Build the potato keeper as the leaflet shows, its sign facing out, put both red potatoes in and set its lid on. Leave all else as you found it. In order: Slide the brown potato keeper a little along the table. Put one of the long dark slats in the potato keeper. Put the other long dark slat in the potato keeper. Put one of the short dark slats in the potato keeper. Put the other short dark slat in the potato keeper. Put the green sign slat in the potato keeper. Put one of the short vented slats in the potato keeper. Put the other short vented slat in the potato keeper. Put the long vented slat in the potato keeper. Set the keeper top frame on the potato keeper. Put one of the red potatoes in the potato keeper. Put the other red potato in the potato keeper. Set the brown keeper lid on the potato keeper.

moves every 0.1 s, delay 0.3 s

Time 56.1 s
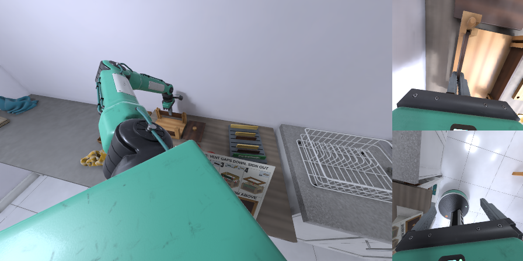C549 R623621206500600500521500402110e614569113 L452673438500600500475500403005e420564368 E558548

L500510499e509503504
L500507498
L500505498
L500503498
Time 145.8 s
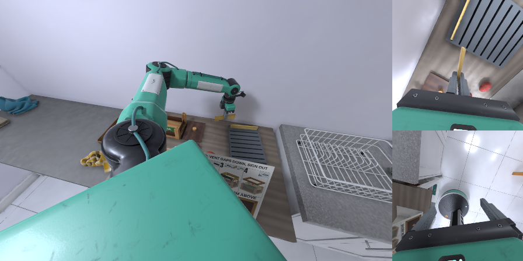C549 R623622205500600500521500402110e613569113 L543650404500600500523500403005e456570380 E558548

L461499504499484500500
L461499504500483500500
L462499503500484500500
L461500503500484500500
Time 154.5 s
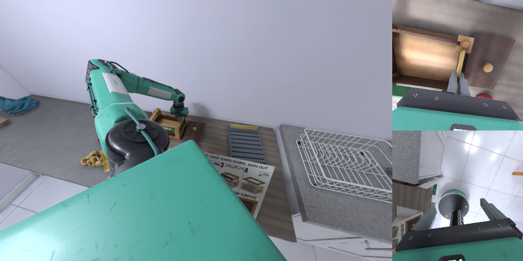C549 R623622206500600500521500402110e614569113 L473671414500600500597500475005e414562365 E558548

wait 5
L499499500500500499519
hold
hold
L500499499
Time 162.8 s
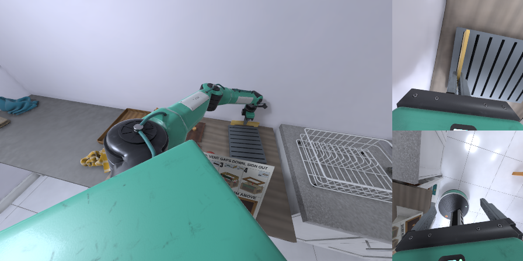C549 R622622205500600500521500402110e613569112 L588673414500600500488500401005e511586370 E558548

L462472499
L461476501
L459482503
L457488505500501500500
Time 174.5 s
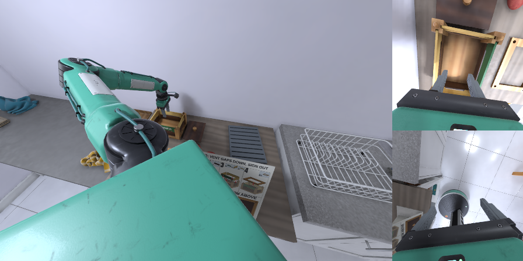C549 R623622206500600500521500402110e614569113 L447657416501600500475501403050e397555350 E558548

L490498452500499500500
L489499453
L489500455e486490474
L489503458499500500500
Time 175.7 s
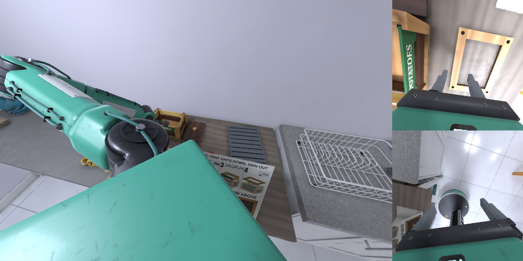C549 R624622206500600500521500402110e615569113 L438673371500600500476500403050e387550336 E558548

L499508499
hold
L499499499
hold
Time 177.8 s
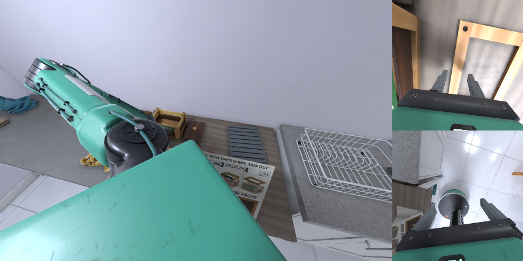C549 R623622206500600500521500402110e614569113 L437684372500600500476500403050e391554342 E558548

L500509500
L500504499e508499509
L501501499500500500500
hold
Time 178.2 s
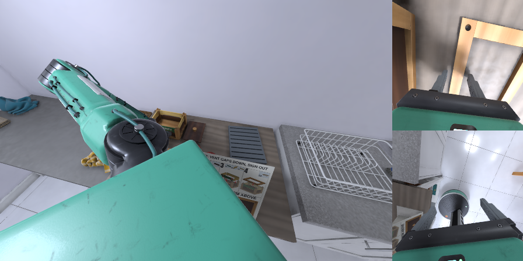C549 R623622206500600500521500402110e615569113 L438691372500600501477501403050e396556348 E558548

hold
hold
L499499499
hold
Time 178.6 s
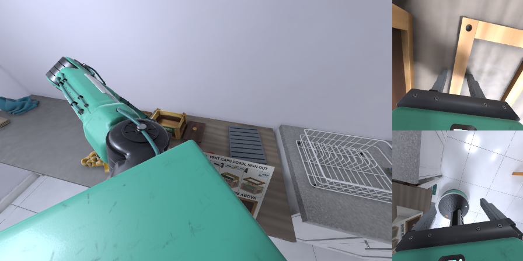C549 R623623206500600500521500402110e614569113 L438693372500600500477500403050e398556351 E558548

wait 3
L499499499500500500460
L500499499500500500460
L500499499500500500461
hold
hold
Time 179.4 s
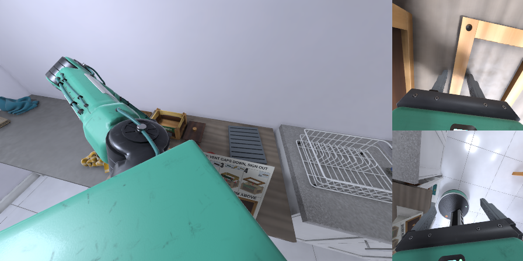C549 R623623206500600500521500402110e614569113 L438693372500600500477500403029e398556351 E558548

hold
L499490499
L499480499e494486492
L499475498
L500476498
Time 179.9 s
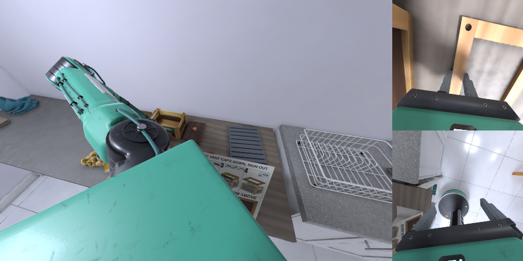C549 R623623206500600500521500402110e614569113 L438691372500600500477500403027e397555350 E558548

L500485498
hold
L500499499
hold
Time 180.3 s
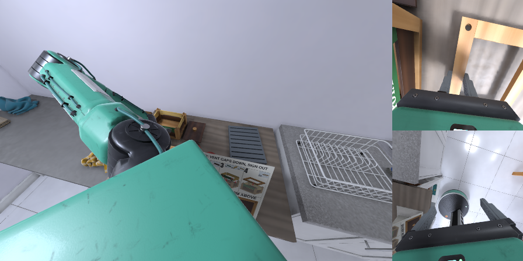C549 R623623206500600500521500402110e614569113 L438683372500600501477500403027e395550346 E558548

hold
hold
hold
hold
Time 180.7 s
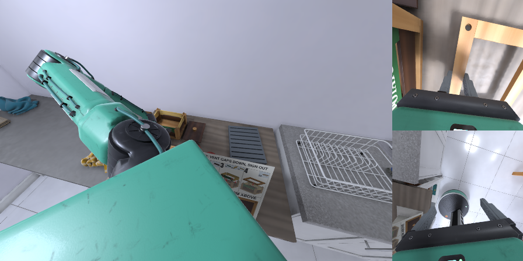C549 R623623206500600500521500402110e614569113 L438683372500600500477500403027e394550345 E558548

hold
L500490499
L500479499
L498468498
L499461497e486483475
L500458498
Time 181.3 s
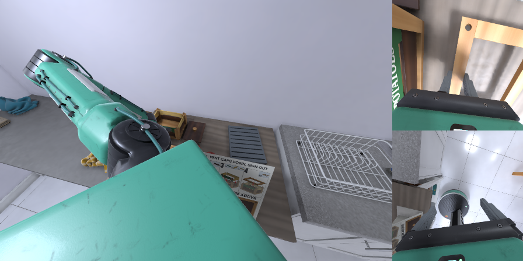C549 R623623206500600500521500402110e614569113 L438679372500600500477500403027e392548342 E558548

L501460500
L501466505e493489482
L503472513
L505482522
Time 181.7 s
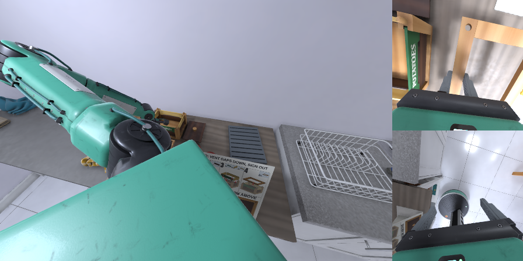C549 R623622206500600500521500402110e614569113 L438663372500600501477500403027e388541335 E558548

L506491530
L507497536
L507499540500501501500
L507500539e511516523
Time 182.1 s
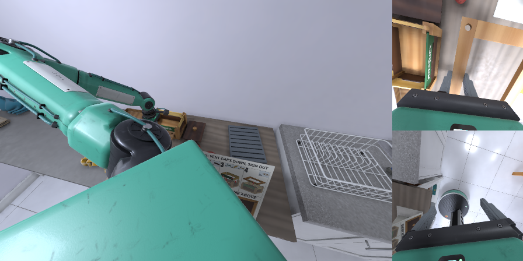C549 R624622206500600500521500402110e614569114 L440653379500600500477500403027e387538331 E558548

L508499539
L507499539
L507500539
L508499539500501500500
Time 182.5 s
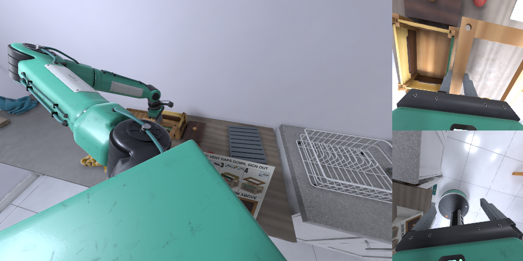C549 R623622206500600500521500402110e614569113 L443653396499600500476500403027e391544339 E558548

L509498538
L508498537
L508498537
L508498538
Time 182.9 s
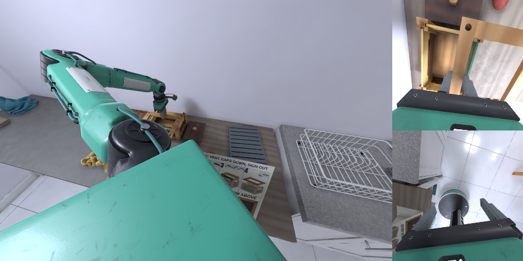C549 R623622206500600500521500402110e614569113 L447654415499600499475499403027e400551351 E558548

L509498537
L507502530
L505507519
L501511508
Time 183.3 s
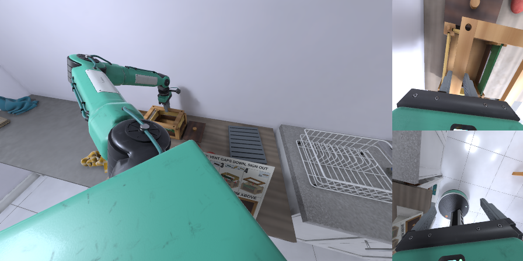C549 R623622206500600500521500402110e614569113 L451654430500600499475499403027e406556358 E558548

L499511501
L498506498
L499500498
hold
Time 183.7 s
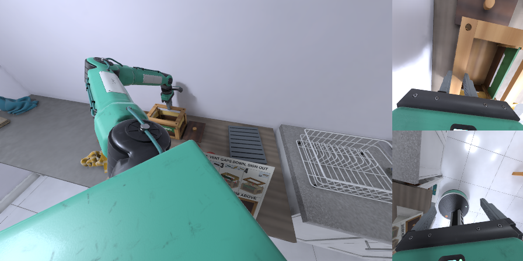C549 R623622205500600500521500402110e614569112 L452658438499600500475499403027e414560364 E558548

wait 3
L500498498
hold
hold
L500497498
hold
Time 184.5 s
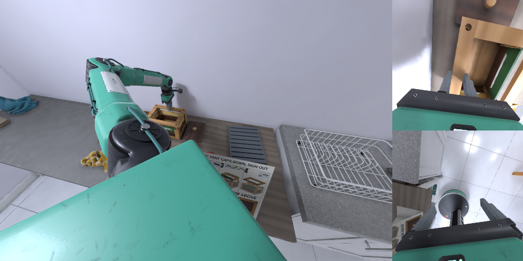C549 R623622206500600500521500402110e614569113 L452659438499600500475500403027e414561364 E558548

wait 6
L500501499499501500500
L499503500
L499503500
L499502499
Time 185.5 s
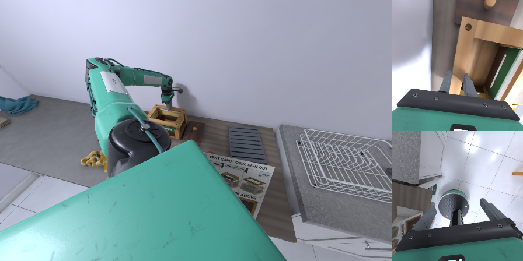C549 R623622206500600500521500402110e614569113 L453659438499600500475499403027e415561365 E558548

L500501498
L499500499
L499499499
hold
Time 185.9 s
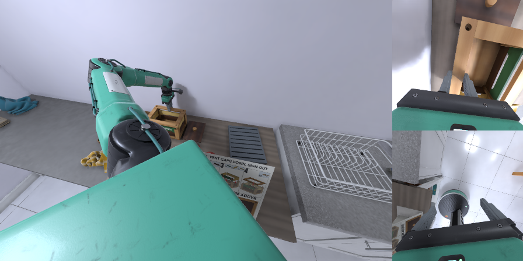C549 R623622206500600500521500402110e614569113 L452661438499600499475499403027e416561365 E558548

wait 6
L500499498
L500499497
L500500497
L500501498
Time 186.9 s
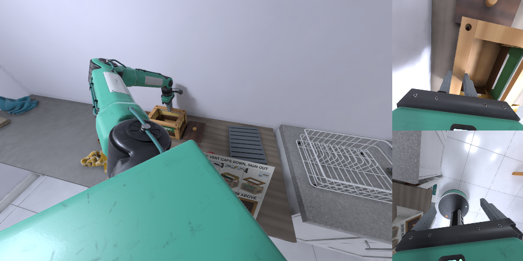C549 R623622206500600500521500402110e614569113 L452661438499600499475499403027e416561365 E558548

L500502498
L500502498
L500502499
L500501499
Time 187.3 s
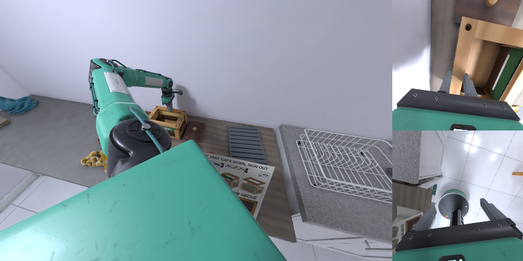C549 R623622206500600500521500402110e614569113 L452662438499600499475499403027e416562366 E558548

hold
hold
hold
hold
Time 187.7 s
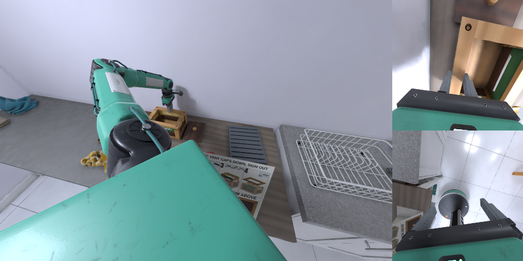C549 R623622206500600500521500402110e614569113 L452664438499600499475499403027e417562366 E558548

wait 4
L500500499501500500500
L500501499
L500502499501500500500
L500503499
L500503499
L499502499
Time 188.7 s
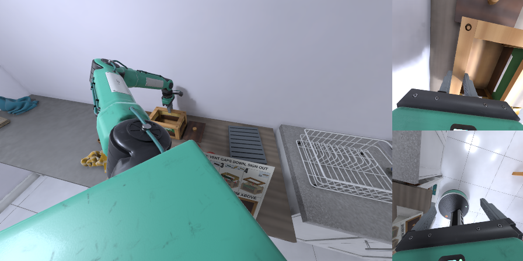C549 R623622206500600500521500402110e614569113 L452665438499600500475500403027e417562366 E558548

L499503498
L499504498
hold
L499505498
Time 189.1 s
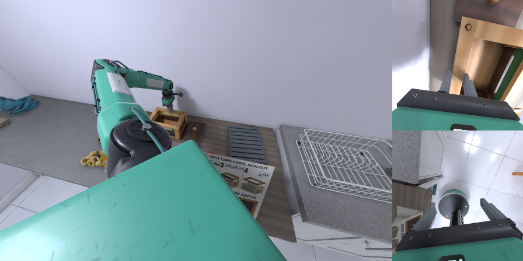C549 R623623206500600500521500402110e614569113 L452666439500600500475500403027e417563367 E558548

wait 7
L499507499
L499509499
L499510499
L499511499
hold
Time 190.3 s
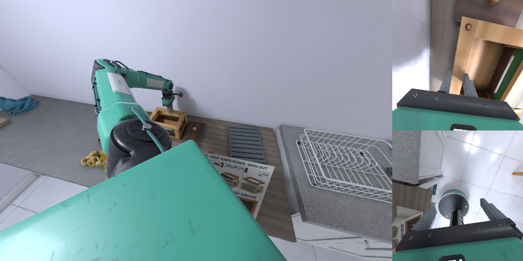C548 R623623206500600500521500402110e614569114 L452666439500600501475500403027e418563368 E558548

L498512498
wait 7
L499509499
L499507499
L499504499
L499502498
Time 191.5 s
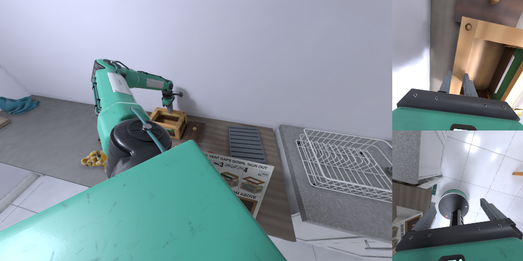C548 R623623206500600500521500402110e614569114 L452666440500600501475501403027e417563368 E558548

L499500498
L500498498
L500496498
L500495498
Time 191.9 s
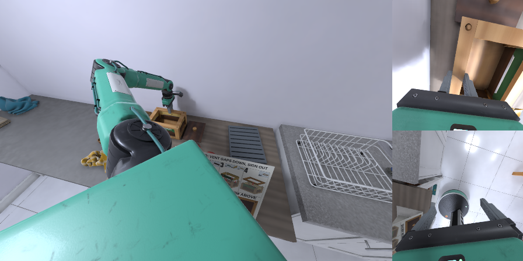C549 R623622206500600500521500402110e614569113 L452666439500600501475501403027e417562366 E558548

L500495498
hold
hold
hold
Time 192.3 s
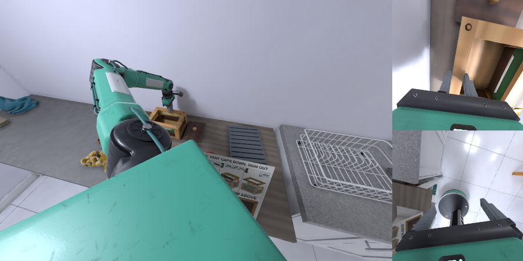C549 R623622206500600500521500402110e614569113 L453665438499600501475501403027e417562366 E558548

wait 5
L500500498
L500502498
L499504498
L499504499
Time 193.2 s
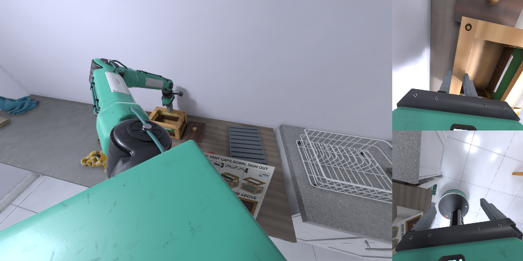C549 R623622206500600500521500402110e614569113 L453665438499600501475501403027e417562366 E558548

L499505499
L500508499
L500510499
L500512499
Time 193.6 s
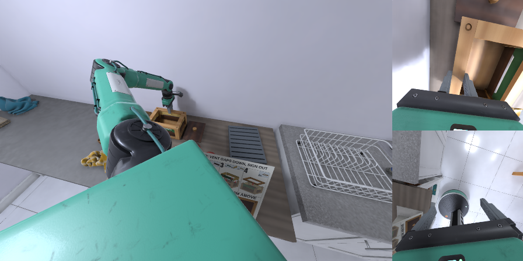C549 R623623206500600500521500402110e614569113 L452666439499600501475501403027e417562367 E558548

hold
hold
hold
L499514499
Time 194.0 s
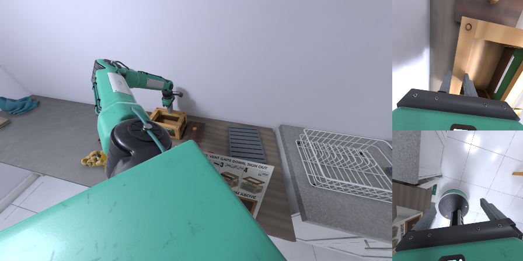C548 R623623206500600500521500402110e614569114 L452666439499600501475501403027e418563368 E558548

L499516499
L499517499
L500519499
L500520499
L500517499
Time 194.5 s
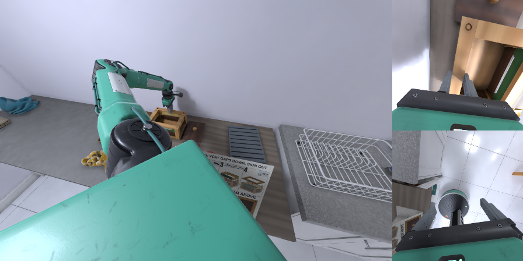C548 R623623206500600500521500402110e614569115 L452666440499600502475501403028e418563369 E558548

L499516499
hold
hold
hold
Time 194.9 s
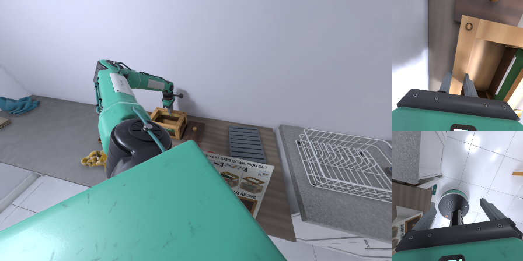C548 R623623206500600500521500402110e614569114 L452668440499600501474501403028e419564369 E558548

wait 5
L499511499500500500540
L499509499500500500540
L498501501500500500532
L498492499
L499491497
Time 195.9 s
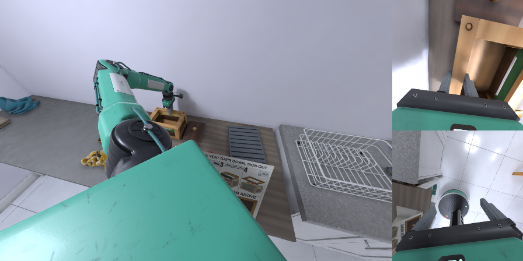C548 R623623206500600500521500402110e614569114 L452669439499600501474501403040e419564369 E558548

hold
hold
hold
hold
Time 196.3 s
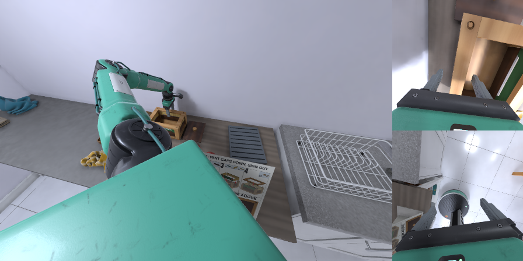C549 R623622205500600500521500402110e614569113 L452669438499600501474501403072e418563367 E558548

hold
hold
L500488498
L501479497
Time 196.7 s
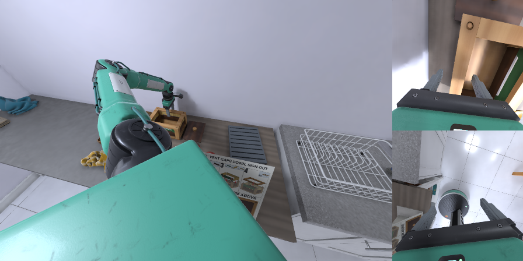C549 R623622206500600500521500402110e614569113 L452669438499600501474501403072e418563367 E558548

L502472495
L505471490500499500500e486494491
L512479479500497500500
L519491468500495499500
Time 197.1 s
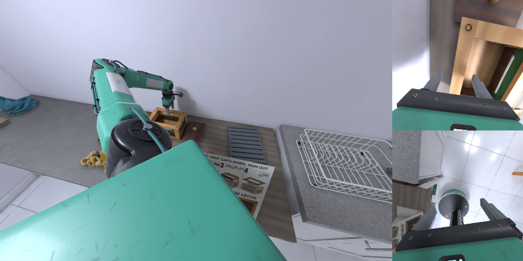C549 R623622206500600500521500402110e614569113 L453663438499600501474501403072e415561365 E558548

L522498463500495499500
L523500462499495500500
L523500461499495500500
L522499461500495500500e492499494
